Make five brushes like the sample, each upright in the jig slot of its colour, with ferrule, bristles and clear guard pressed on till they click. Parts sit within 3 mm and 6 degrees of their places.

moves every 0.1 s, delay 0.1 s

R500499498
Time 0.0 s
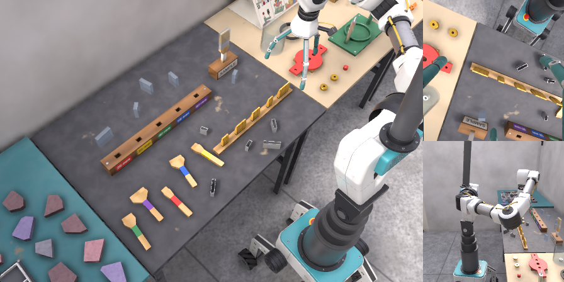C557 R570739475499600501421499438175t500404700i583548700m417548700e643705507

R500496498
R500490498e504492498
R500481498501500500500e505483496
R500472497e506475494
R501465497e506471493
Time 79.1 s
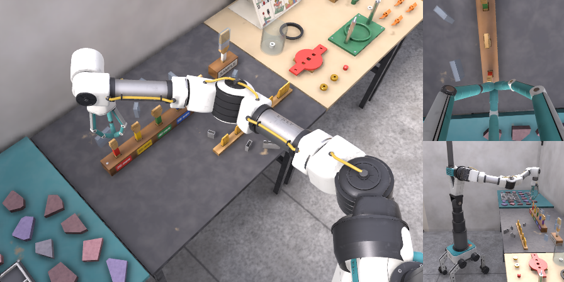C557 R423752413500600499523499403000t500496700i505504700m495504700e514695400

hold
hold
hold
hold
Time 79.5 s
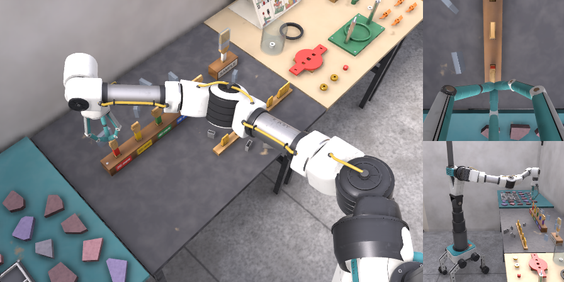C557 R420753412500600499527499404000t500496700i505504700m495504700e512695397

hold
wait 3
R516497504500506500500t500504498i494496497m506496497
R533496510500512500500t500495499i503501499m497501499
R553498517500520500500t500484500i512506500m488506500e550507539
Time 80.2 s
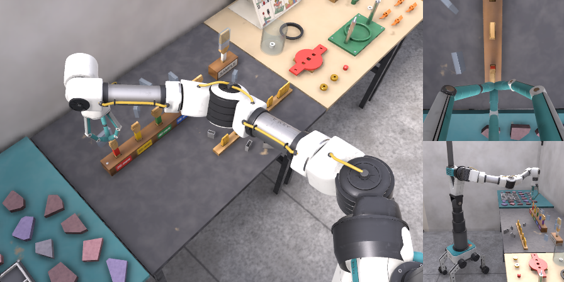C557 R420753412499600499527500404000t500496700i505504700m495504700e512696398

R566500522500525500500t500481500i515508500m485508500
R572506524500528500500
R573512525499530500500
R572516524499530500500
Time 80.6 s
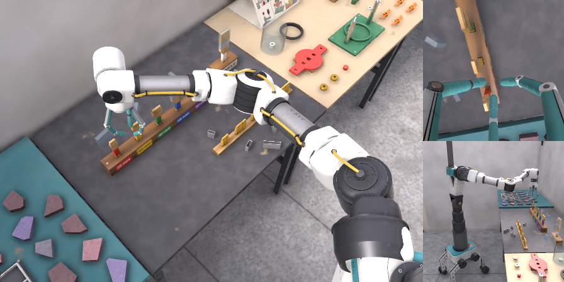C557 R440754419499600500501500400031t500477699i519511699m481511699e532698412

R572518524499530499500
R572520523499530499500
R572521523499530499500
R571521523500530499500
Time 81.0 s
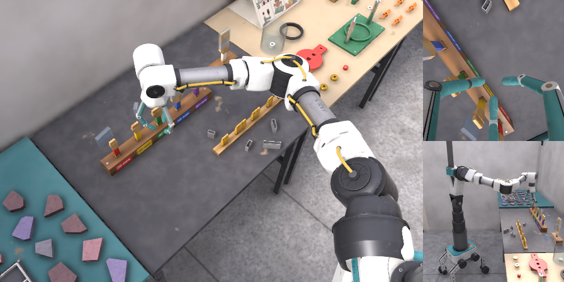C557 R463760428499600500467500406035t500476699i521512699m479512699e556695422

R569521523500530500500
R566522522500529500500
R562524521499527500500
R550527516499522500500
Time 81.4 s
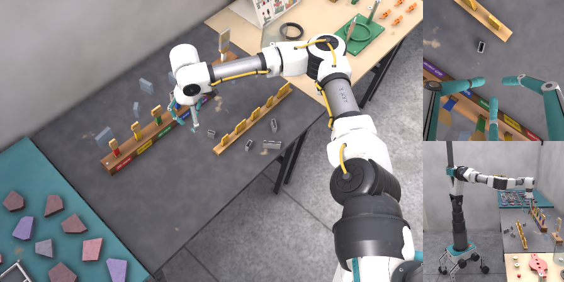C557 R486768436499600501437500422035t500476699i521512699m479512699e577682427

R536528511499516500500
R520521505500510500500
hold
hold
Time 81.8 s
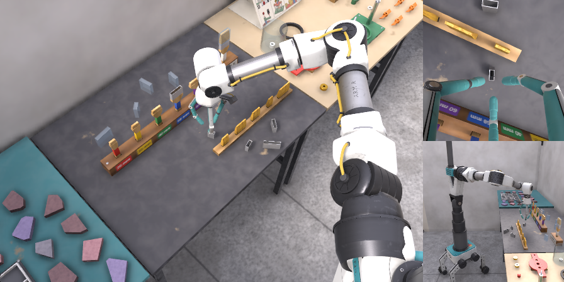C557 R500777441499600500422499437035t500476699i521512699m479512699e585673427

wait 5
R500499499
hold
hold
R500507499
R500516498
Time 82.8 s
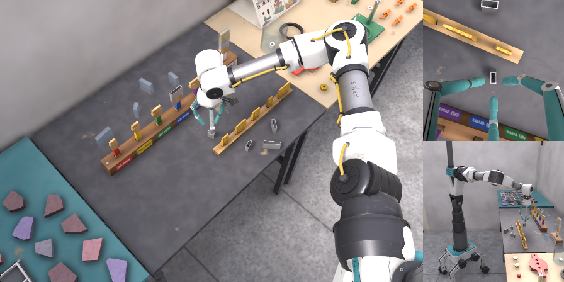C557 R500778441499600501421500438035t500476699i521512699m479512699e585673427

R500522498
R500522499
R501518499
R501515498
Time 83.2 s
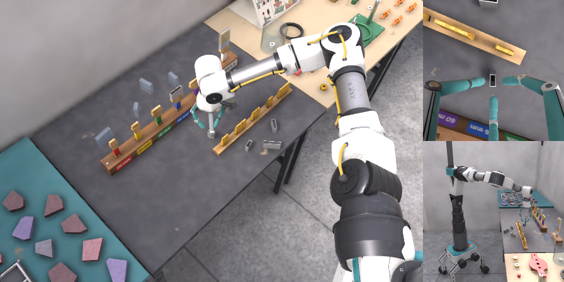C557 R500784441499600500421500438035t500476699i521512699m479512699e584676427

R501512498
R501509499
R501505499
hold
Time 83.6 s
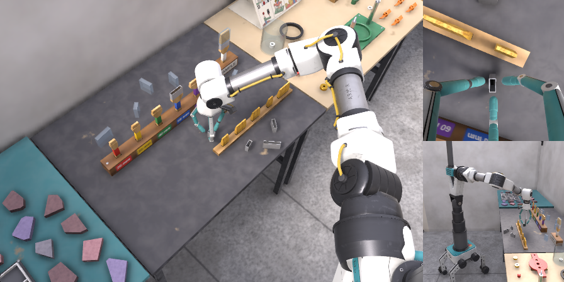C557 R500789441499600500421500438035t500476699i521512699m479512699e583678427

hold
Rt500502500i498499500m502499500
Rt500504500i496498500m504498500
Rt500504500
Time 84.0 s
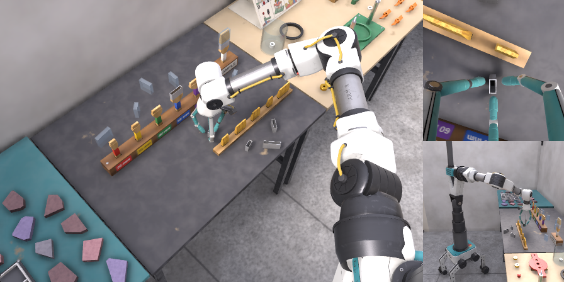C557 R500790441499600501421500438034t500477699i520512699m480512699e582678427

Rt500504500i496498500m504498500
Rt500504500i496498500m504498500
Rt500504500i496498500m504498500
Rt500504500i496498500m504498500
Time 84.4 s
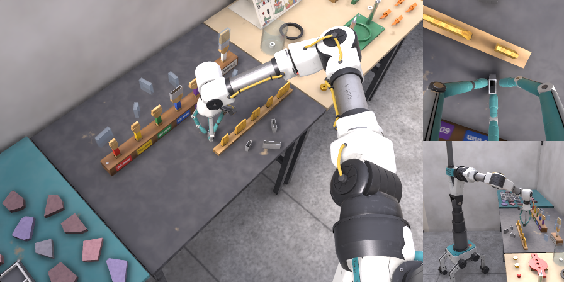C557 R500790441499600501421500438021t500483699i515509699m485509699e582678427

Rt500504500i496497500m504498500
Rt500504500i496497500m504498500
Rt500504500i496497500m504498500
Rt500499500i501500500m504497500
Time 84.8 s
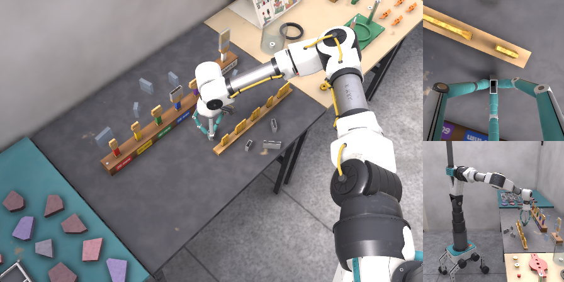C557 R500790441499600501421500438013t500487700i511507700m490506699e582678427

R501498499t500503499i495497498m504497499
R501496499t500506498i492495497m506496497
R501489499t500506498i493496497m502499498
R501483499t500506498m503499498
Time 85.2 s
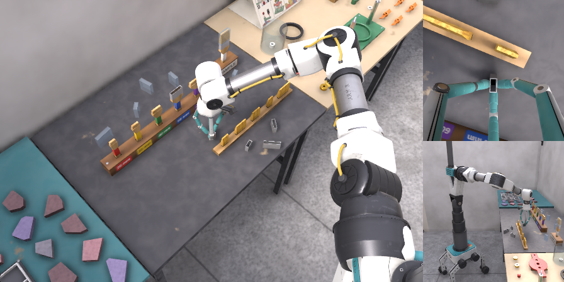C557 R500790441499600500421500438009t500487699i510506699m492505699e583678427

R501485499i494495498
Ri495494498m504498499
R500496499
hold
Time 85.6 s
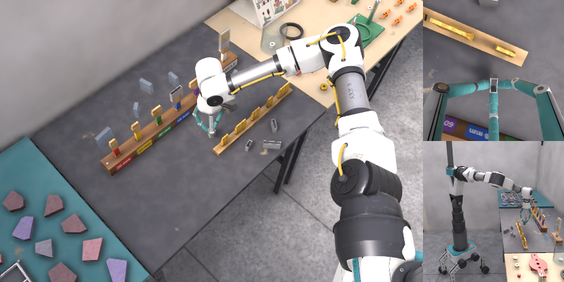C557 R500786441499600501421500438010t500488699i510507699m491505699e584676427

Ri494493497
R501498499m504498498
hold
hold
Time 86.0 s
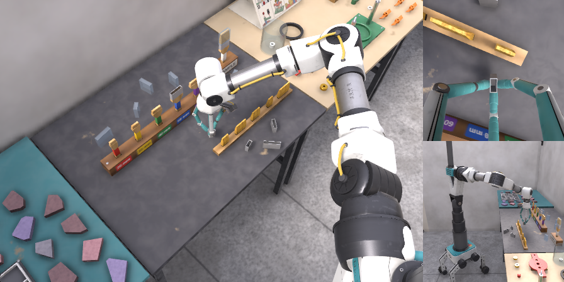C557 R500786441499600501421500438009t500488699i510506699m492505699e583676427

R502498499
hold
hold
R501499499
